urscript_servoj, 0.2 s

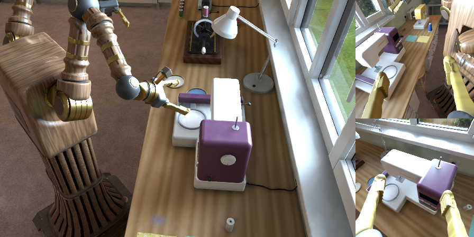R joints 155 -17 -80 142 -83 72 -98, 324 -465 1227, 83 -17 -54, -37 -88 -30, 100. L joints 147 28 27 99 31 -70 75, 406 69 1236, -32 -86 -39, -95 31 9, 100. Torso joints 435. Camera -211 -1086 1954, 45 54 -71, 76 -65 0
servoj([2.7059, -0.3024, -1.4033, 2.4741, -1.4448, 1.2595, -1.7128]) # right
rq_move(0) # right
servoj([2.5610, 0.4923, 0.4754, 1.7347, 0.5412, -1.2260, 1.3048]) # left
rq_move(0) # left
set_torso([0.435])

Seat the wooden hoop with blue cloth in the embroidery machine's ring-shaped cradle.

servoj([2.6997, -0.2957, -1.3959, 2.4856, -1.4283, 1.2589, -1.7320]) # right
servoj([2.5526, 0.4939, 0.4741, 1.7391, 0.5389, -1.2190, 1.2951]) # left
set_torso([0.411])
